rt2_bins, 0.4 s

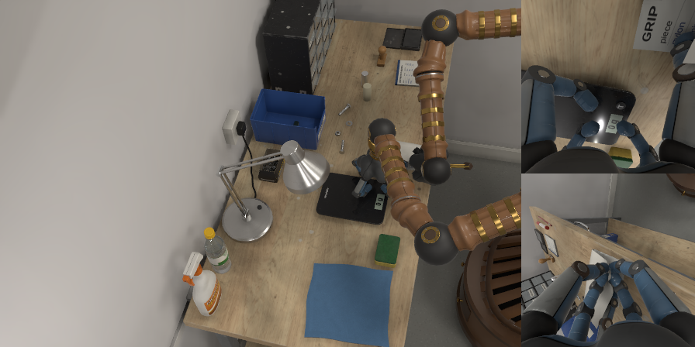R 510 -26 39, 12 -66 -74, 60 64 -47, 4, tips 0 -11 179, 14 1 179, 1 13 179, -12 0 179. L 657 96 11, 3 5 -100, -55 -83 -6, 151, tips 0 136 165, 34 0 132, 0 -35 132, -34 0 132. Camera 495 1227 1710, 26 -53 -81, -95 -28 -13

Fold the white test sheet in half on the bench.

0 128 128 114 127 128 128 255 128 128 128 128 128 128 128 128 128 128 128 128 128 128 128 128 128 128 77 128 128 128 128 128 128 128 128 128 128 128 128
